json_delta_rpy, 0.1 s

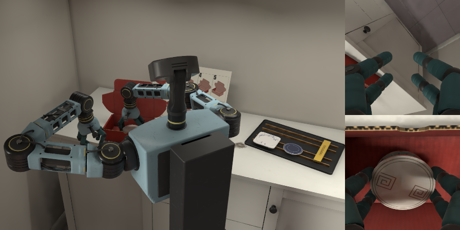R 593 -64 39, -1 0 -100, 65 76 0, 74, tips 18 -45 131, 19 45 131, -19 46 131, -19 -45 131. L 392 191 172, 14 -17 -98, 3 99 -17, 28, tips 19 22 131, 19 -22 131, -19 -23 131, -19 22 131. Base. Camera -848 548 1056, 74 -44 -51, -50 -87 1

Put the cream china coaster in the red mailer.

{"right": {"position": {"x": -0.1, "y": 1.0, "z": -1.0}, "grip": 0.53}}
